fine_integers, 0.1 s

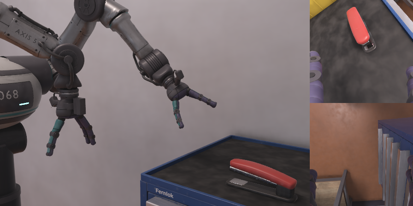R 326 10 112, 0 0 -100, 0 100 0, 83, tips 0 -50 96, 8 49 97, -8 49 97. L 451 277 151, 76 0 -64, -38 -81 -45, 83, tips 0 50 96, 8 -46 99, -8 -49 97. Camera 872 -382 307, -63 76 -17, 77 64 0
32580,984,11197,6,31404,-2,8320,0,-4983,9610,760,4898,9687,-760,4898,9687,45096,27740,15073,-25069,8100,-11651,8320,0,5029,9588,760,-4609,9908,-760,-4937,9679

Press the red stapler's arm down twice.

32582,990,11194,-2,31397,-1,8320,0,-4982,9610,760,4898,9687,-760,4898,9687,44940,27722,15123,-25060,8117,-11650,8320,0,5060,9549,760,-4969,9658,-760,-4893,9746
